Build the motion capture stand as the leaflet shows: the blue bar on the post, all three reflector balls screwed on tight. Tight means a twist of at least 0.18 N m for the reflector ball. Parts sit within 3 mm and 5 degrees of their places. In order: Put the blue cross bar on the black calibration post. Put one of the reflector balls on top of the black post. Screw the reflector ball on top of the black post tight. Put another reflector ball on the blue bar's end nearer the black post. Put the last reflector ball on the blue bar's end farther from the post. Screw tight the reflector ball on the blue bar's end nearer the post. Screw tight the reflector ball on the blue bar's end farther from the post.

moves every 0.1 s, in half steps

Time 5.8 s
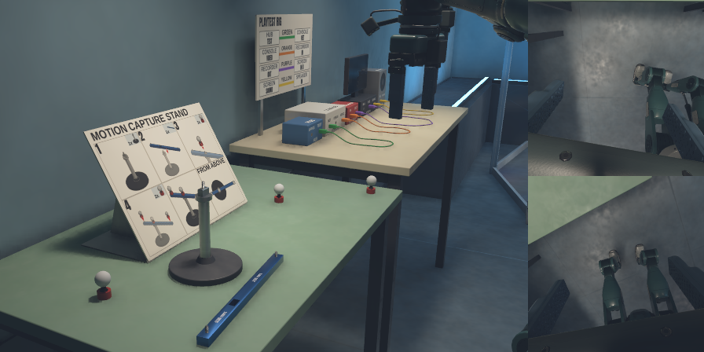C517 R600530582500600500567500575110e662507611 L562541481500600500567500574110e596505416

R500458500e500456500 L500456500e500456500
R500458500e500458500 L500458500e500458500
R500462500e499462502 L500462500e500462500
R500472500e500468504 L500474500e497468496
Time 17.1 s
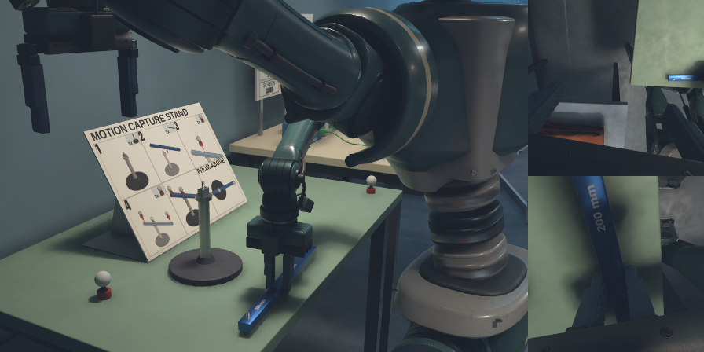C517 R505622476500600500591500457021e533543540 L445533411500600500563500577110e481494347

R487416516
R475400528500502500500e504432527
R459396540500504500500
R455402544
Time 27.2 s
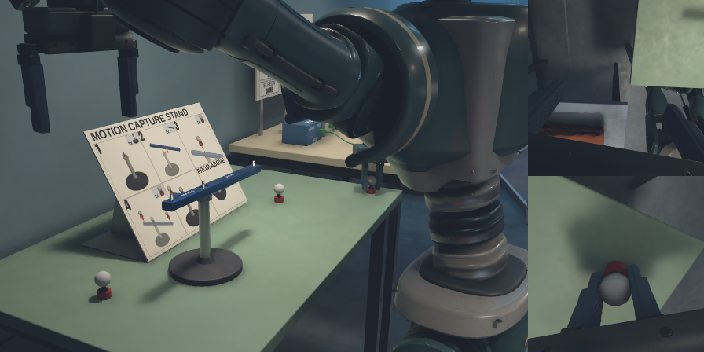C517 R578624621500600500599500513027e618531570 L445533411500600500563500577110e481495347

R496442494500482500500
R476418477500474500500
R455412457500468500500
R436418436500466500500
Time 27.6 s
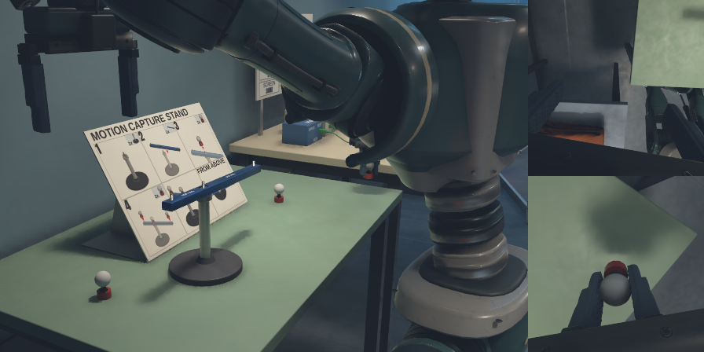C517 R573609616500600500596500530026e624526568 L445532411500600500563500577110e481495347

R427430423498466499500
R423440414498464499500
R419446412498464499500
R419450412500464500500e476486512
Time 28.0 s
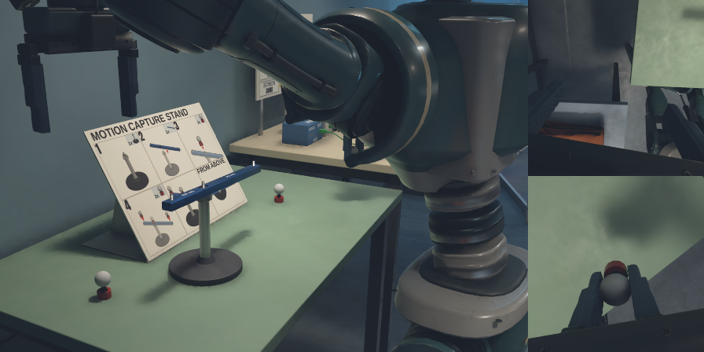C517 R560597602500600500587500550026e624524568 L445533411500600500563500577110e481495347

R418452414500466500500
R419458412498464499500
R418466409497464501500
R416470408497466501500
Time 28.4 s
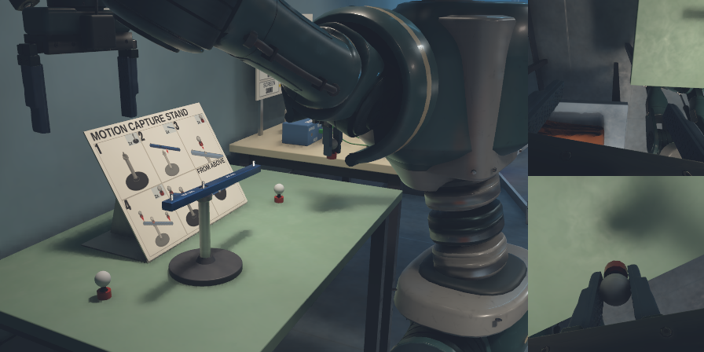C517 R541587581500600500569499573026e615522572 L445533411500600500563500577110e481494347

R414472409500466500500e420488516
R411472410500464500500e410486515
R411472410500464500500e402484508
R414472409499466502500
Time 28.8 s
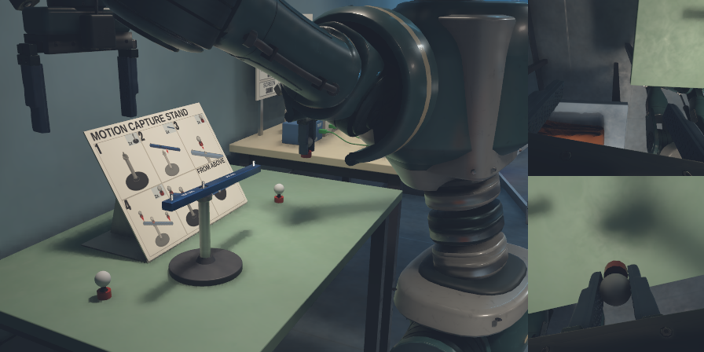C517 R523581562500600501548499588026e596519574 L445533411500600500563500577110e481494347

R415472407499466502500
R416474408498464499500
R414478409498464499500
R413482406499466502500
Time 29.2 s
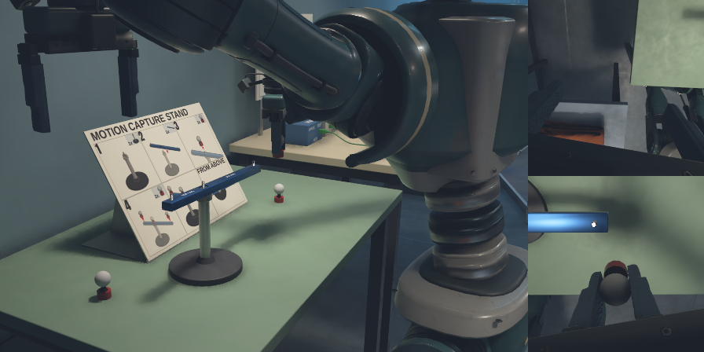C517 R505576542501600500524500597026e574517572 L445532411500600500563500577110e481495347

R411482406499466502500e390488460
R412484408500464500500e391486449
R412488413500464500500
R412492413499464502500
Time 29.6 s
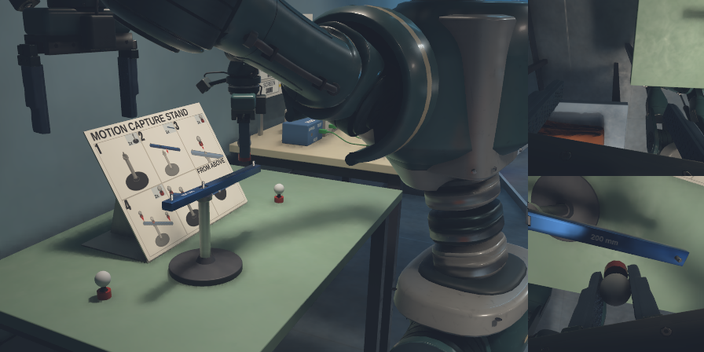C517 R487573523501600500499500600026e551515561 L445533411500600500563500577110e481495347

R412490413499466502500
R424496421501466503500
R437500434501466503500
R455502452499474502500
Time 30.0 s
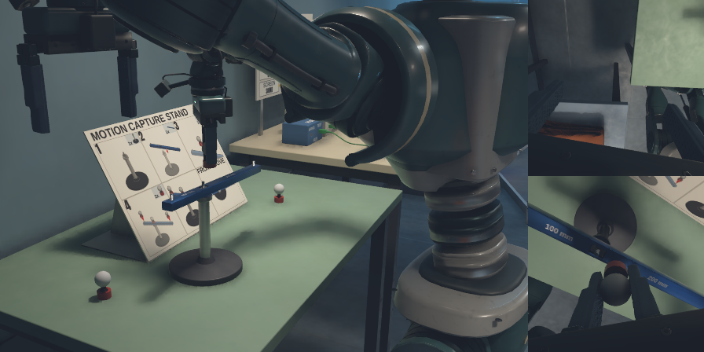C517 R471571506501600500474500597026e534515546 L445533411500600500563500577110e481494347

R470502467499484502500
R484502483499492502500
hold
hold
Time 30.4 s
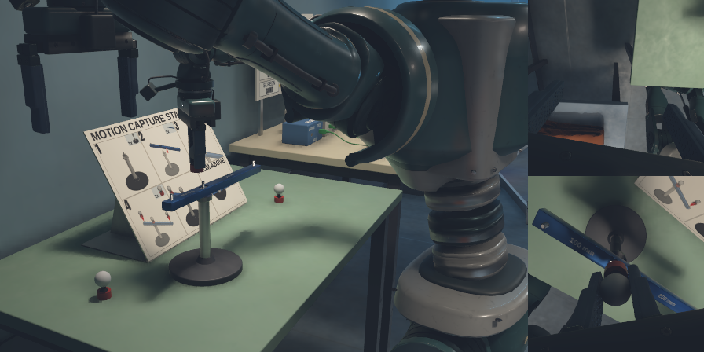C517 R466572502500600500466500594026e530516542 L445533411500600500563500577110e481494347

R500500500
hold
R504502500
R508506502
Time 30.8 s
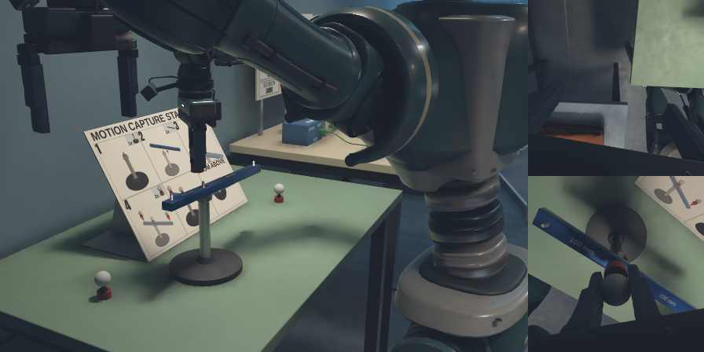C517 R467572502500600500466500594026e531516542 L445533411500600500563500577110e481494347

R510508503
R508508502
R508508502
R507510499
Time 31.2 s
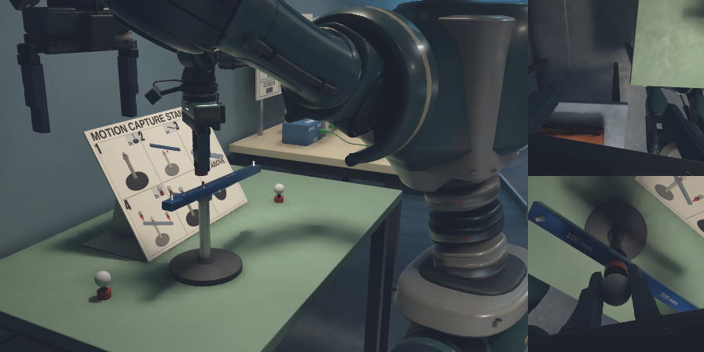C517 R469574502500600500466500594026e532517543 L445533411500600500563500577110e481495347

R507510499
R504510500
R503510499
R501510498
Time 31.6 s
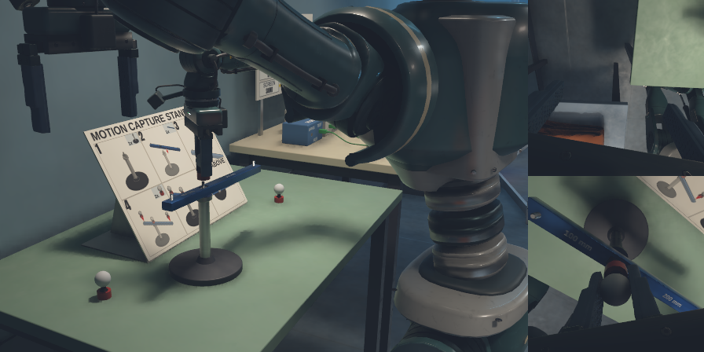C517 R469576502500600500467500594026e532518544 L445533411500600500563500577110e481495347

R499508497
R499508497
R498508499
R500508500
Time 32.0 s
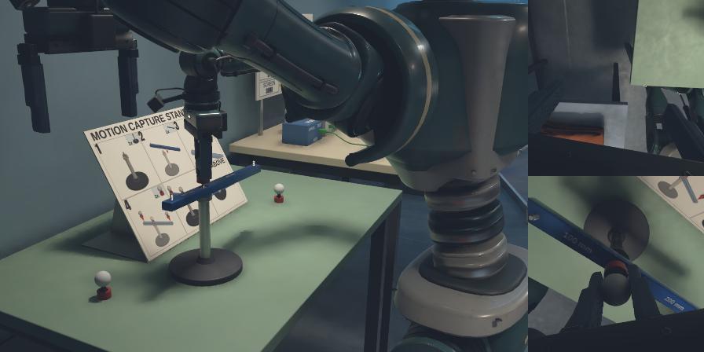C517 R469577502500600500467500594026e532519544 L445532411500600500563500577110e481494347

R500510500
R501510498
R501508498
R501506498
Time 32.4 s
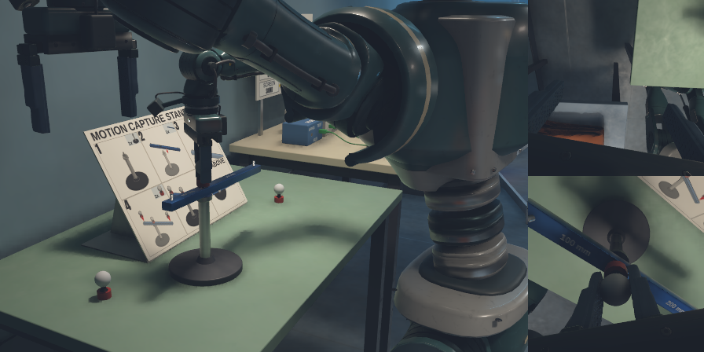C517 R469579502500600500467500594026e532520544 L445532411500600500563500577110e481495347

hold
hold
R503502499501548498500
R501502498501598498500
R501502498500622500500
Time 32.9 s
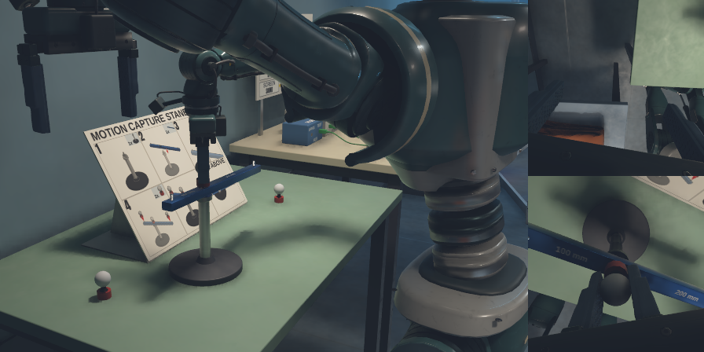C517 R469579502500600500499500600026e532519544 L445533411500600500563500577110e481495347

R501502498500624500500
R501502498500624500500
R501502498500622500500e497488496
R501502498500624500500
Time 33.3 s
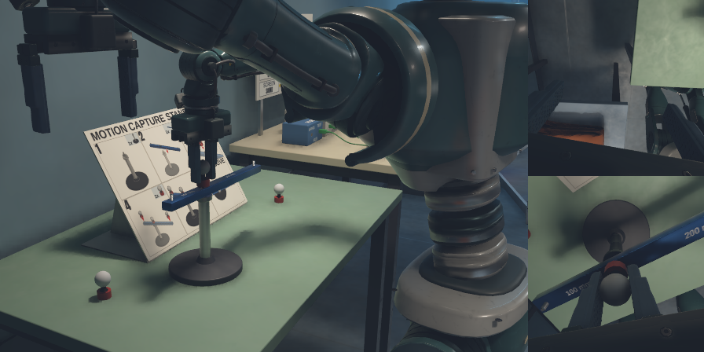C517 R469579502500600500576500564026e532518543 L445533411500600500563500577110e481495347

R501502498500624500500
R501502498498624499500
R500502500498624499500
R500502500500624500500
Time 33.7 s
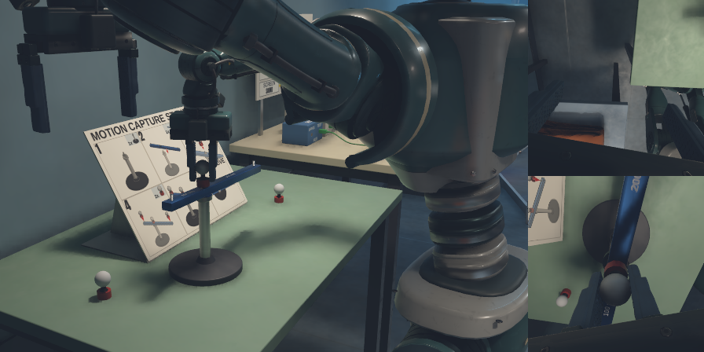C517 R469579502500600500598500482026e531517543 L445532411500600500563500577110e481495347

R502502501500624500500
R502502501500622500500
R502502501500624500500
R502502501500624500500
